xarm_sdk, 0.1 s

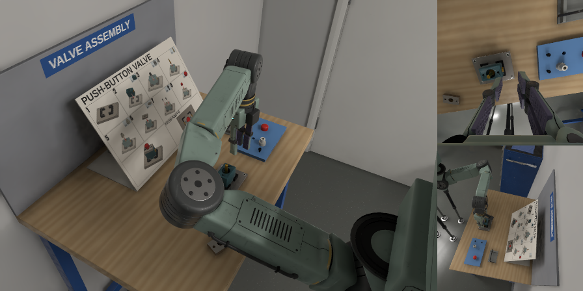R 616 -267 979, 0 0 -100, -21 -98 0, 30. Base. Camera 340 411 1628, 33 -67 -67, -88 -47 3
arm.set_servo_cartesian([616.3, -267.3, 978.6, 179.9, 0.0, -12.1])
arm.set_gripper_position(210)
base.move(0.0, 0.0, 0.0)

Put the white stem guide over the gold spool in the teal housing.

arm.set_servo_cartesian([608.8, -322.2, 977.6, 179.9, 0.0, -23.1])
